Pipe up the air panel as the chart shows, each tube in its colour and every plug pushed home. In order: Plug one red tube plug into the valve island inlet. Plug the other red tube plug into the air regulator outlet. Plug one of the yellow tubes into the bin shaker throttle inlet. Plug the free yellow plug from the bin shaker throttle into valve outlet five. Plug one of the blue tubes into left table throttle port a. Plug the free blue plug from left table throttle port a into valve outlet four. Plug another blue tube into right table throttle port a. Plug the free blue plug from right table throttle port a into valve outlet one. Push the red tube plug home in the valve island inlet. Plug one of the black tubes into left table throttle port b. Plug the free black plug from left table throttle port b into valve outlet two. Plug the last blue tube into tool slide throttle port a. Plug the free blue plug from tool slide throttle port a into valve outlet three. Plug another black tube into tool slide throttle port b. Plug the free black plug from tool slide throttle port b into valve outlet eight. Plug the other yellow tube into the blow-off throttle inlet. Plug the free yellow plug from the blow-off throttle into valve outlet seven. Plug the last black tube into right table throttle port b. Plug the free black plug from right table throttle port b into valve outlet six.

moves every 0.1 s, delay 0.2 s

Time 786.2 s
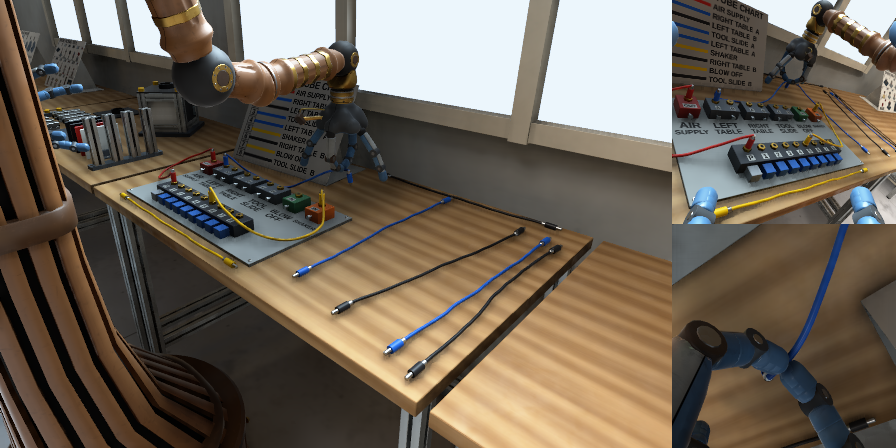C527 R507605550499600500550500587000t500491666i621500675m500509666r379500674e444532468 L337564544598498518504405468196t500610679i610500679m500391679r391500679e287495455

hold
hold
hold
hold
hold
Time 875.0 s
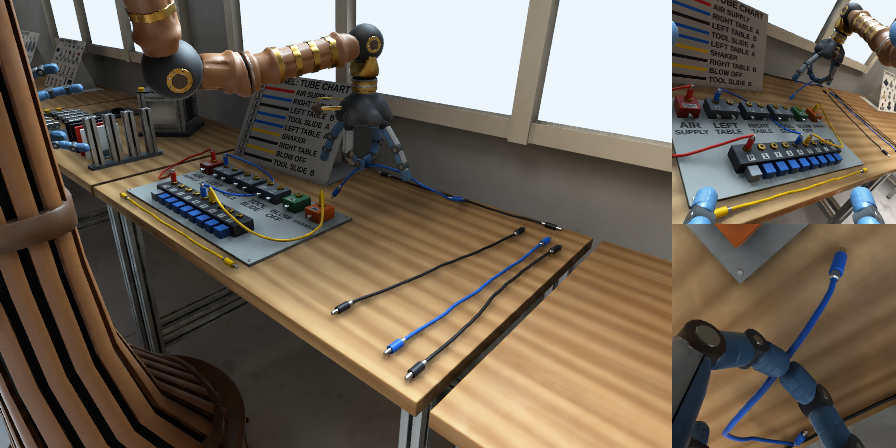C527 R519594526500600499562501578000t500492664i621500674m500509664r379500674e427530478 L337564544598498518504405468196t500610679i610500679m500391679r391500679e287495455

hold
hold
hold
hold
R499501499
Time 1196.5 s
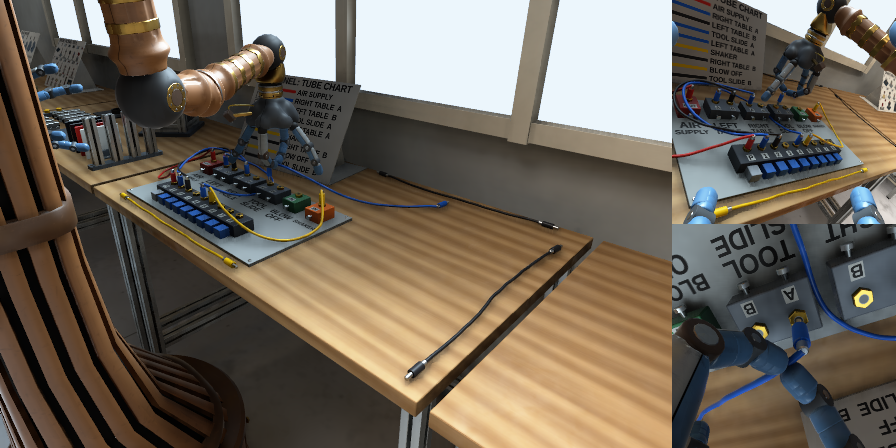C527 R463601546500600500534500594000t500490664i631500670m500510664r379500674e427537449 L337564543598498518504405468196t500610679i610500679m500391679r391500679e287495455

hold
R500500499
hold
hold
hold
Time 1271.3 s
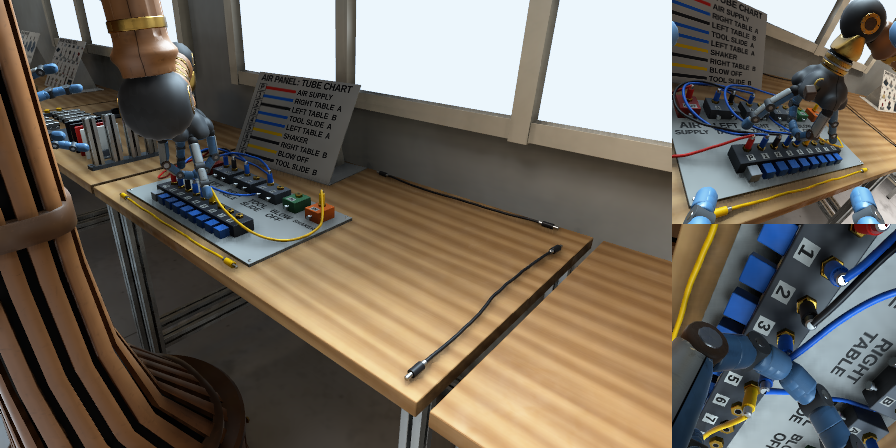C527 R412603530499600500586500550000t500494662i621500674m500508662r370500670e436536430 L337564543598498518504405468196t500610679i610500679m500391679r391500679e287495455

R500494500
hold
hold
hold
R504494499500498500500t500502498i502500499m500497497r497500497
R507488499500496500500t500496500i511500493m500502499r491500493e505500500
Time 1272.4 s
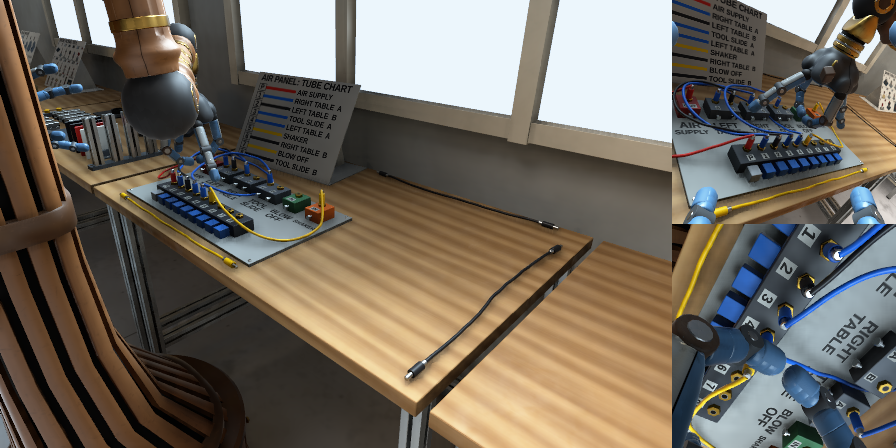C527 R416593529499600500582500558008t500486662i635500666m500514662r364500666e438536429 L337564543598498518504405468196t500610679i610500679m500391679r391500679e287495455

R527497485500487500500i503500498r497500497
R531497481500486500500i501500499e521493479
R533498477500486500500r497500497
R535499474500486500500
R537500472500486500500e526486470
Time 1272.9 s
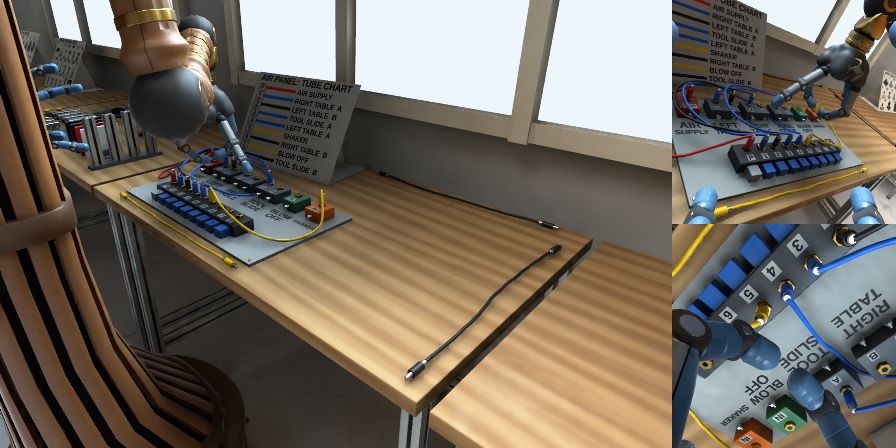C527 R430590522499600500566501575015t500483663i646500658m500517663r360500663e445534421 L337564543598498518504405468196t500610679i610500679m500391679r391500679e287495455

R538500469499486500500r493500494
R538499468500487500500e528480466
R539499466500487500500
R539499465500486500500e527474464
R538500465500486500500
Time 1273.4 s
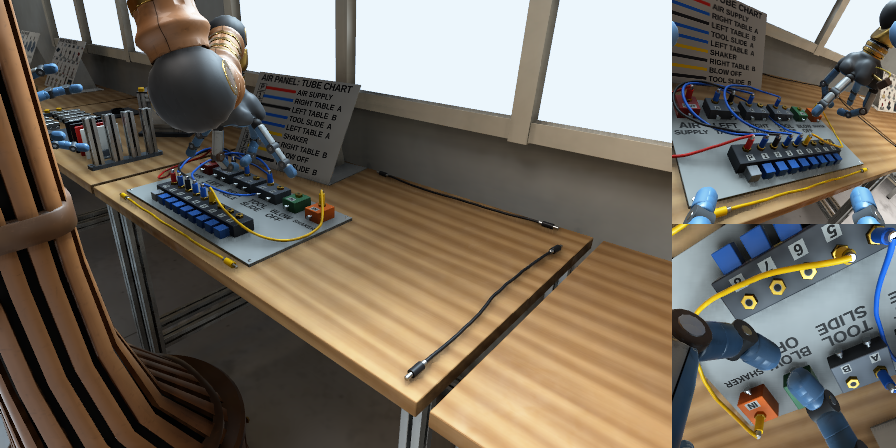C527 R450589506499600500544500590015t500483663i646500657m500517663r357500661e459526403 L337564543598498518504405468196t500610679i610500679m500391679r391500679e287495455

R536501466500486500500e524470467
R534500467500487500500
R532498468500487500500e521468470
R531499468500488500500
R530501468499489500500
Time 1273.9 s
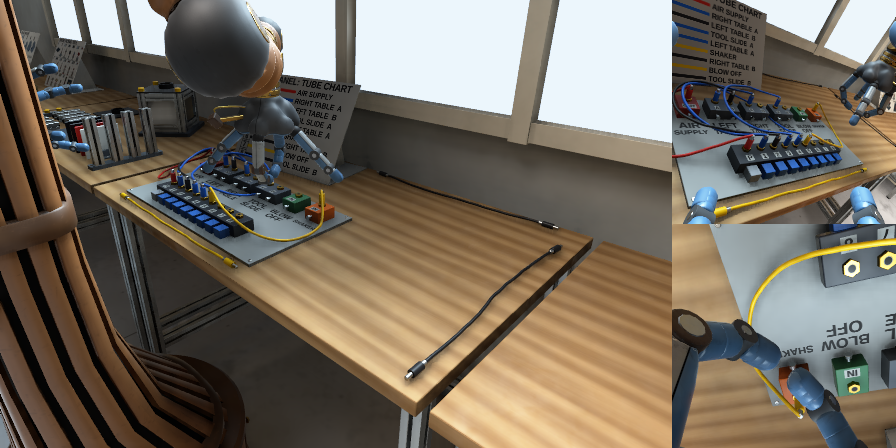C527 R470589487499600500518500598015t500483663i646500657m500517663r354500658e472510384 L337564543598498518504405468196t500610679i610500679m500391679r391500679e287495455

R529501467499490500500e501476473
R528500467500490500500e480488472
R527501465500490500500e463499473
R525502464500491499500e457504477
R525503464500491499500e464501481
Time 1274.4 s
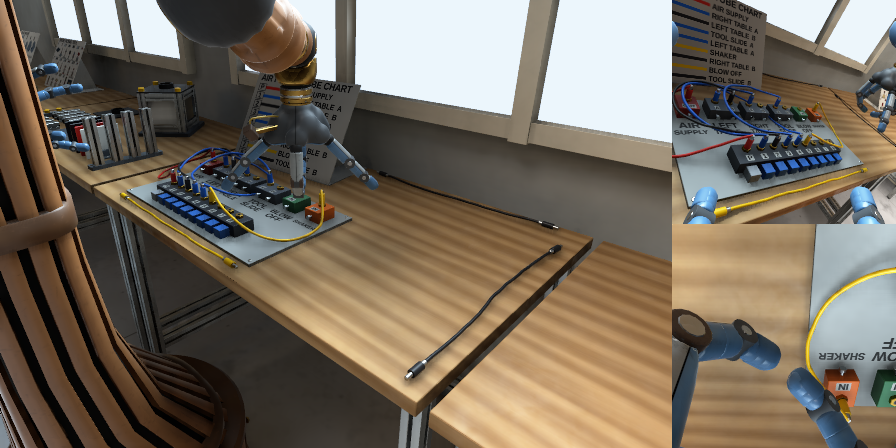C527 R486589469499600499497501600015t500483663i646500657m500517663r354500658e473497369 L337564543598498518504405468196t500610679i610500679m500391679r391500679e287495455

R523504467500491499500e470501486
R515503480499495500500e481502493
R505501494
R500500501499500499500
hold
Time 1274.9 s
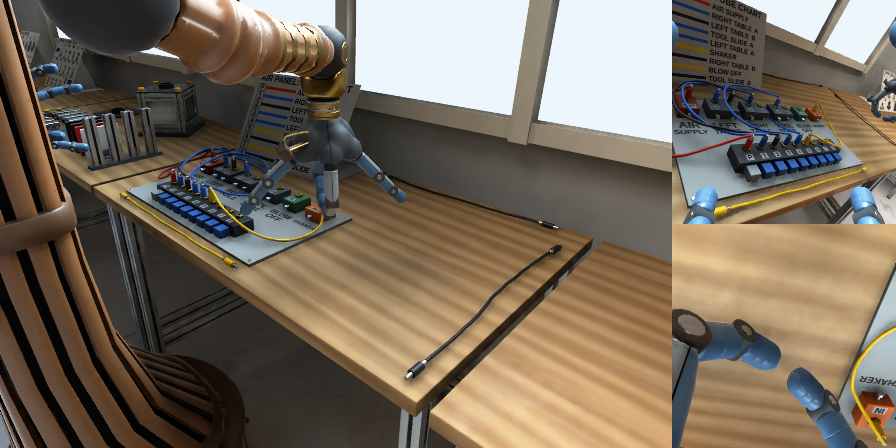C527 R498591451499600500481500598015t500483663i646500657m500517663r354500658e456497360 L337564543598498518504406468196t500610679i610500679m500391679r391500679e287495455

hold
R499499502500500500500
hold
R506501493500498500500e498497496
R516504477500494500500e487498492
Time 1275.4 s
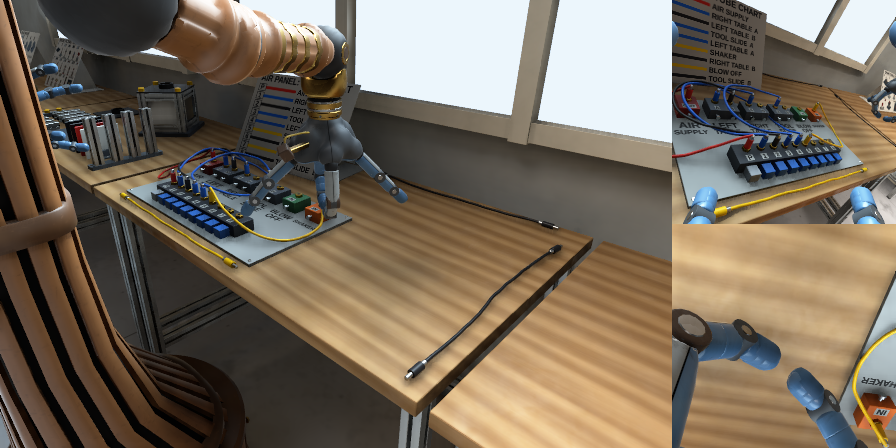C527 R499591451500600499481501598015t500483663i646500657m500517663r354500658e456497360 L337564543598498518504405468196t500610679i610500679m500391679r391500679e287495455

R523505466500491500500e478500492
R524505464500490500500e477501493
R522505465500490500500e478503496
R521505466500491500500e484501496
R521504467499491499500e486501498
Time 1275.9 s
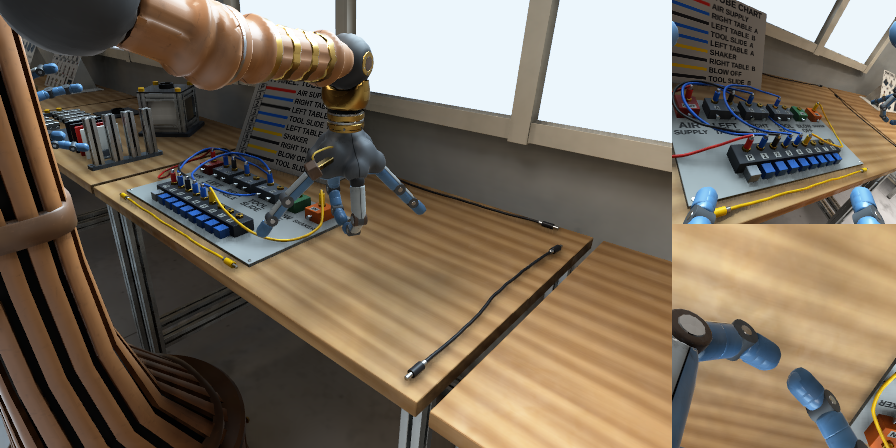C527 R508593436500600500467500594015t500483663i646500657m500517663r354500658e449497357 L337564543598498518504405468196t500610679i610500679m500391679r391500679e287495455

R521504468499491499500e489501498
R520505470500491499500e490504501
R520505470500491499500e496500499
R519505472499491500500
R518506474499492500500e506495497
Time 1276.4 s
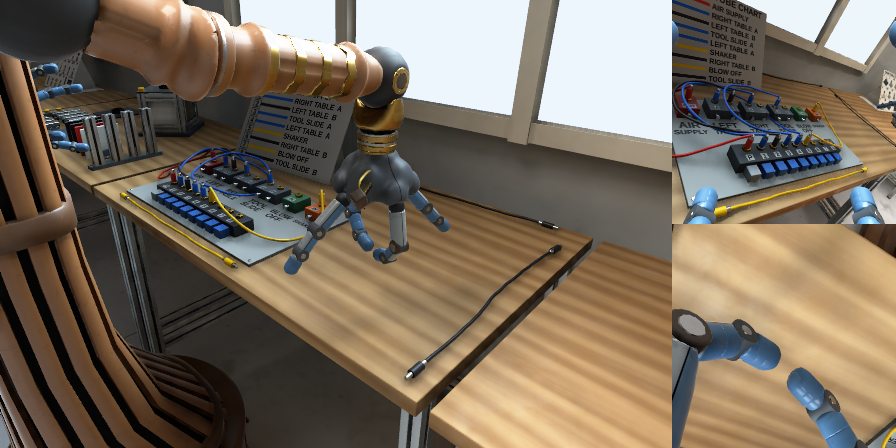C527 R519596418500600500451500587015t500483663i646500657m500517663r354500658e441498356 L337564543598498518504405468196t500610679i610500679m500391679r391500679e287495455

R518507475500494499500e496506504
R517509475500495499500e496507505
R517509474499495499500
R517509475499495499500
R517509476499496500500
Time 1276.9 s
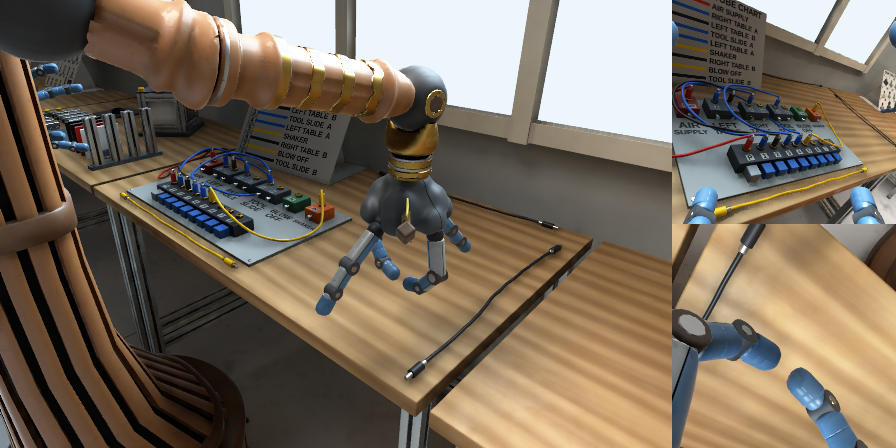C527 R529600403500600500440500580015t500483663i646500657m500517663r354500658e442498356 L337564543598498518504405468196t500610679i610500679m500391679r391500679e287495455

R516510478500496500500
R513510481500495499500
R509511486499495499500
R506511491499495499500
R504511495500496499500
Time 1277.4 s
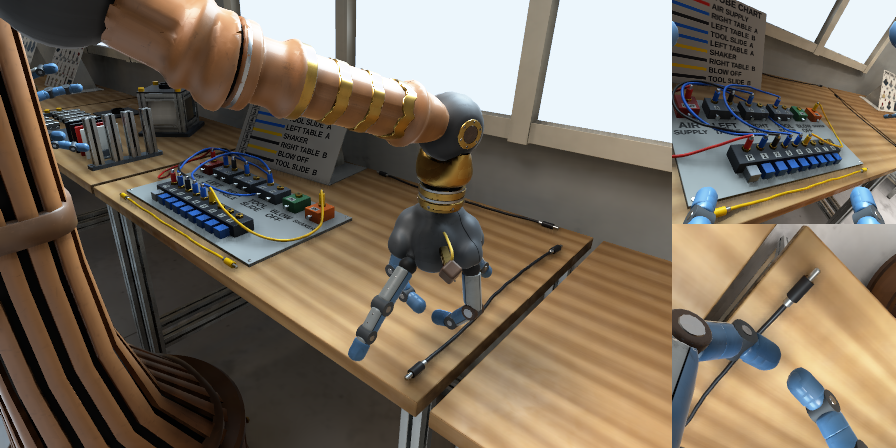C527 R538606390500600500432500574015t500483663i646500657m500517663r354500658e448495355 L337564543598498518504405468196t500610679i610500679m500391679r391500679e287495455

R501512498
R500512500500499500500
R500513501
R500513501
R500511501
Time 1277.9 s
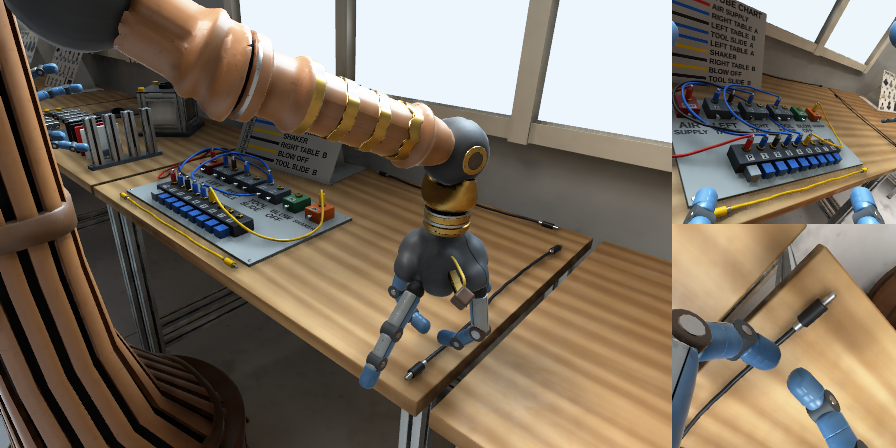C527 R539613388500600500429500570015t500483663i646500657m500517663r354500658e451496357 L337564543598498518504405468196t500610679i610500679m500391679r391500679e287495455

R500508501
R500504501
R499501501
hold
hold
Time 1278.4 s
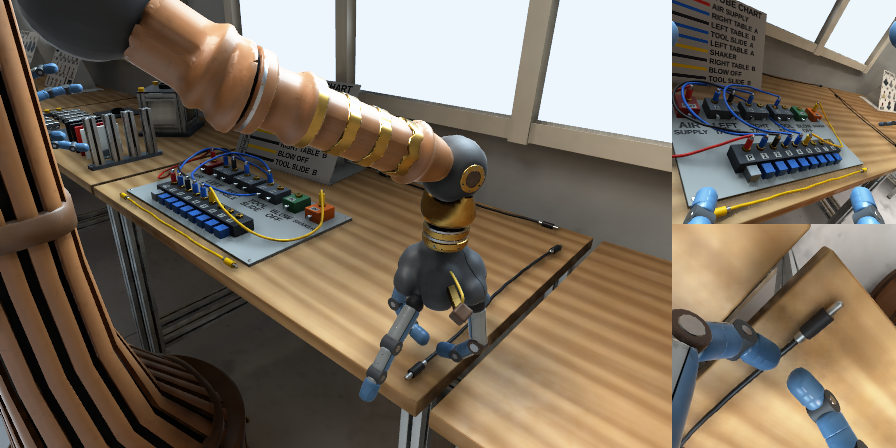C527 R539618388500600500429500570015t500483663i646500657m500517663r354500658e452498359 L337564543598498518504405468196t500610679i610500679m500391679r391500679e287495455

hold
hold
hold
R501499503
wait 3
R500501501
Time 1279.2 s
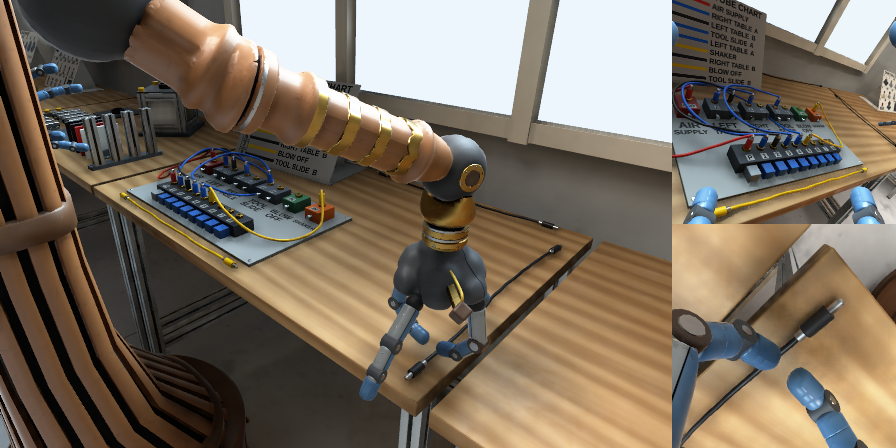C527 R539618389500600500429500570015t500483663i646500657m500517663r354500658e452498359 L337564543598498518504405468196t500610679i610500679m500391679r391500679e287495455

R500504502
R501506503
R501506502
R501505501
R500504501
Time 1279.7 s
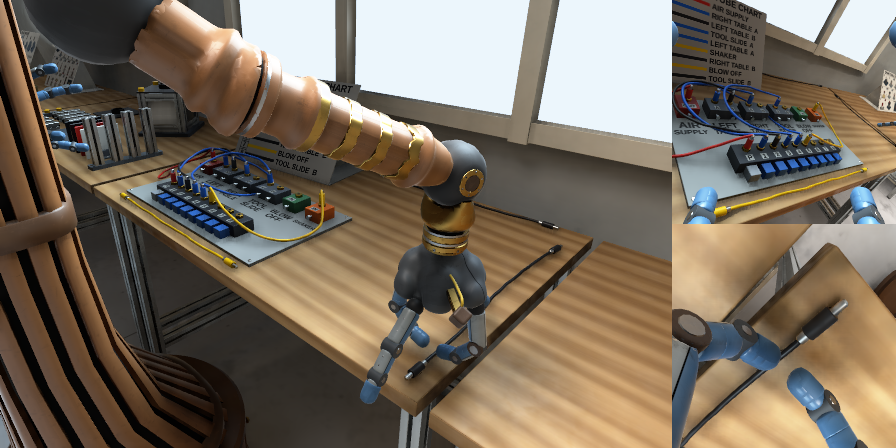C527 R540620389500600500429500570015t500483663i646500657m500517663r354500658e453499360 L337564543598498518504405468196t500610679i610500679m500391679r391500679e287495455

R500504501
R500504500
R500504501
R500503501
R500502501
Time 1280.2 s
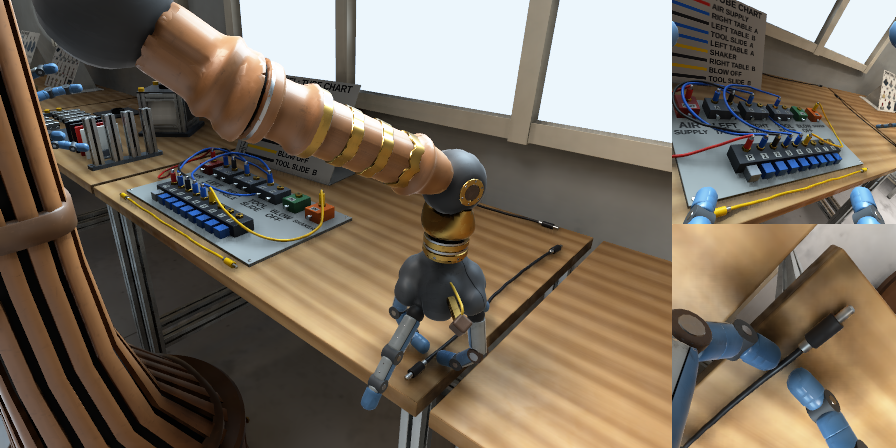C527 R540623389500600500429500570015t500483663i646500657m500517663r354500658e454500361 L337564543598498518504405468196t500610679i610500679m500391679r391500679e287495455

hold
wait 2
Rt500505500m500495500
hold
Rt500505500m500495500
Rt500505500m500495500
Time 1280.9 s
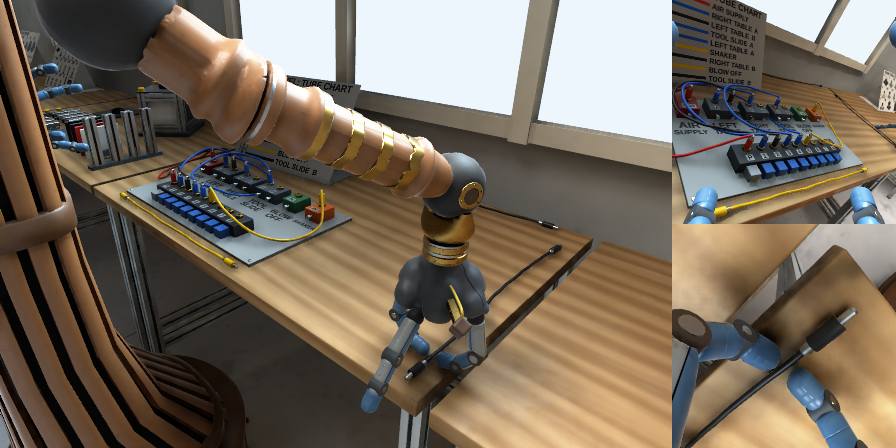C527 R540624389500600500429500570014t500483663i646500657m500517663r354500658e454501362 L337564543598498518504405468196t500610679i610500679m500391679r391500679e287495455

Rt500505500m500495500
Rt500505500m500495500
Rt500506499m500494500
Rt500506499m500492500
Rt500504497i499500501m500494496r501500500
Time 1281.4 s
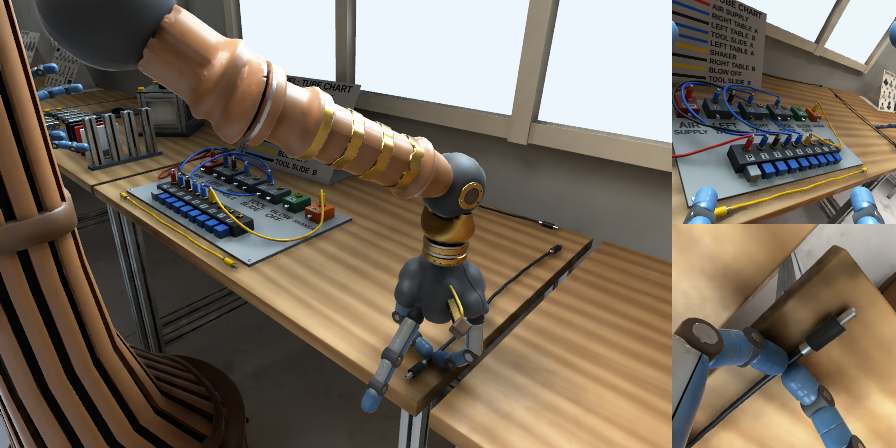C527 R540624389500600500429500570001t500490664i646500657m500511664r354500658e454501362 L337564543598498518504405468196t500610679i610500679m500391679r391500679e287495455

Rt500507494i496500503m500491492r505500504
Ri494500505m500490492r508500507
Ri492500506r507500505
Ri493500505r506500504
Ri493500505r506500504
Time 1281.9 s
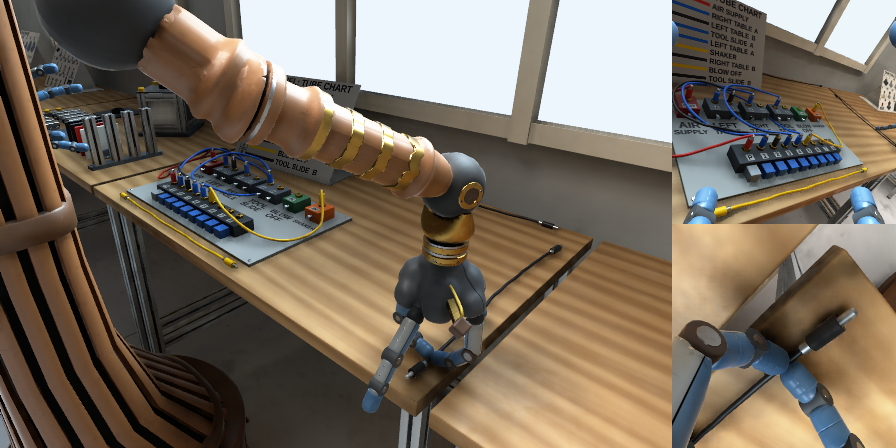C527 R540624389500600500429500570000t500492665i643500660m500509665r360500663e454501362 L337564543598498518504405468196t500610679i610500679m500391679r391500679e287495455

R499500502499500500500i494500504r508500506
R498499502i495500504r508500505
R496498504i495500504
R495498506i495500504r508501505
R494499507i493500504r508501505
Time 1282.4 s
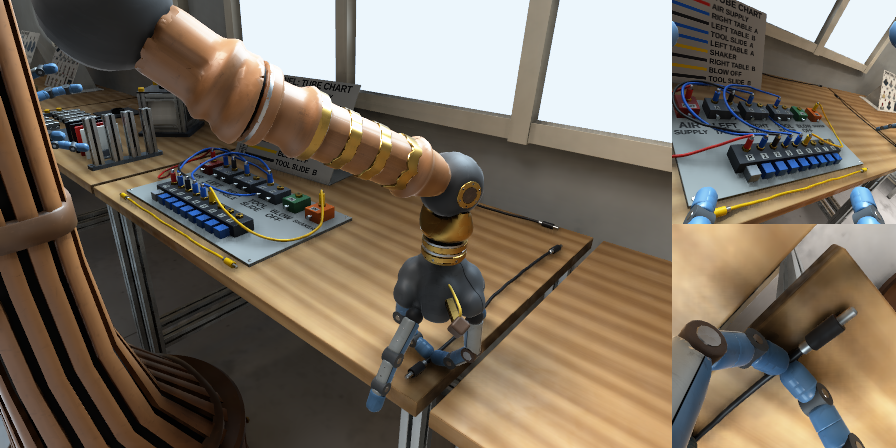C527 R540623389501600500429501570000t500491665i633500667m500509665r364499665e453501362 L337564543598498518504405468196t500610679i610500679m500391679r391500679e287495455

R493499508i492500504r508501505
R491499510i493500504r508501505
R491499511r508501505
R490500511r508501505
R490500511r508500505
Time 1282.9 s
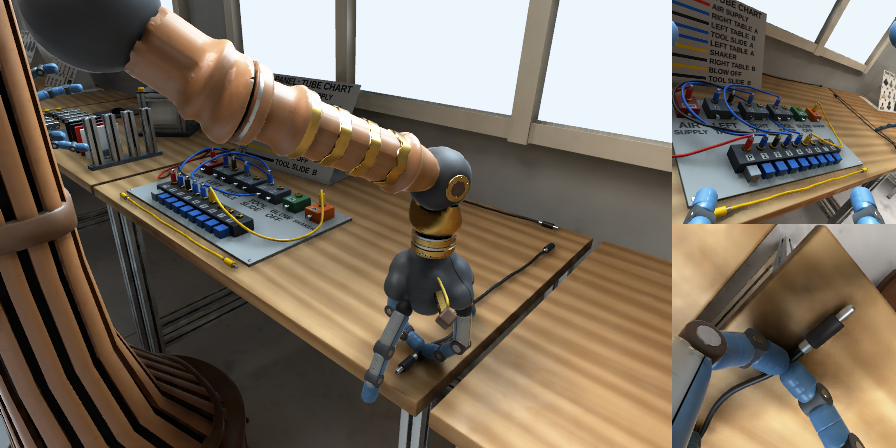C527 R536623393501600500429501571000t500491665i624500673m500509665r369499668e451501361 L337564543598498518504405468196t500610679i610500679m500391679r391500679e287495455

R490500511r508501505
R490500511e494505503
R491500510r507501504
R492499510r506501503
R493495509
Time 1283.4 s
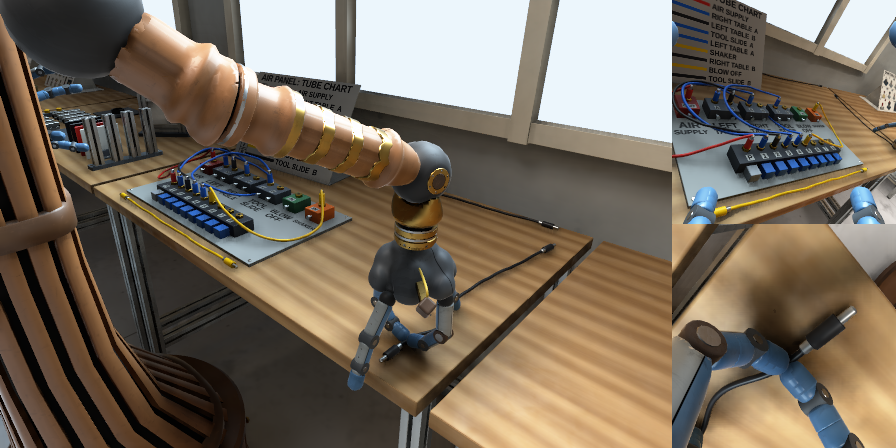C527 R531622398501600500429501571000t500491665i622500674m500509665r371499670e447503361 L337564543598498518504405468196t500610679i610500679m500391679r391500679e287495455

R495491508r506501503
R496488506
R496487506
R496486506
R495484506
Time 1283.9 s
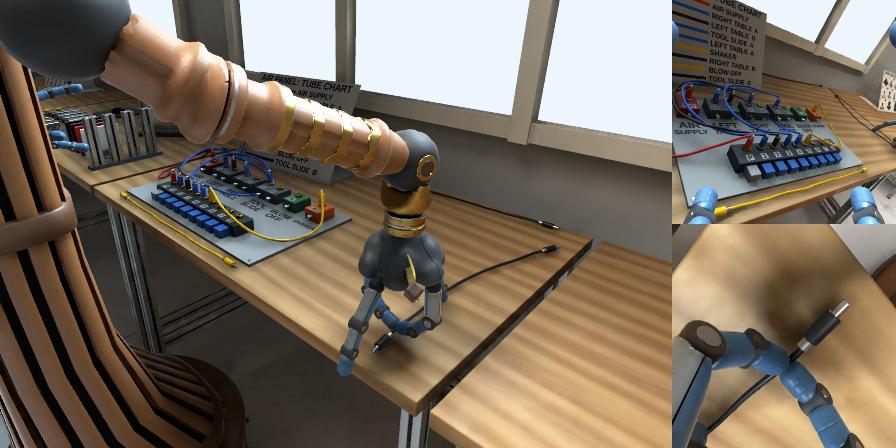C527 R528619402501600499429501570000t500492665i621500674m500509665r378500674e444502360 L337564543598498518504405468196t500610679i610500679m500391679r391500679e287495455

R496482506
R496480506
R497482504
R498486503
R499491502
